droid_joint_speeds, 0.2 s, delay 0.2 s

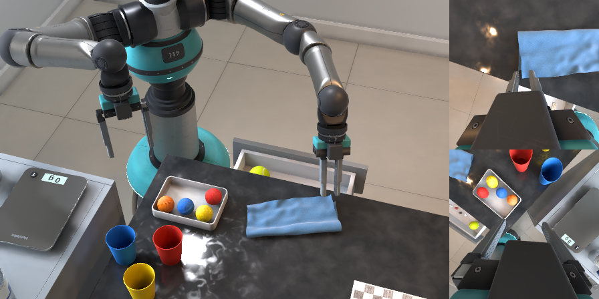R joints 135 53 -114 97 -70 93 -132, 424 -247 941, 19 -2 -98, -14 -99 0, 80. L joints 90 25 -85 46 88 -70 1, 639 162 781, 36 -17 -92, -36 -93 4, 21. Torso joints 28. Camera 1386 -457 1923, -63 29 -72, 45 89 -3

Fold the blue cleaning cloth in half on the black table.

[0.00, 0.00, 0.00, 0.00, 0.00, 0.00, 0.00, 0.00, -0.04, 0.00, 0.00, -0.01, -0.01, 0.03, 0.00, 0.73, 0.000]
